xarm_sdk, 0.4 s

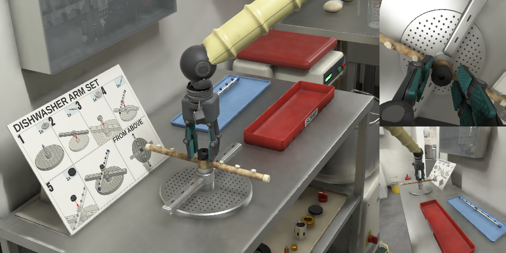R 651 190 130, 0 0 -100, 98 21 0, 43. Camera -93 1357 906, 49 -74 -46, -85 -53 -6
arm.set_servo_cartesian([651.1, 189.6, 130.3, -179.8, -0.2, 102.3])
arm.set_gripper_position(328)

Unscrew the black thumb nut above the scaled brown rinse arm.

arm.set_servo_cartesian([651.1, 189.9, 131.0, -180.1, -0.2, 69.7])
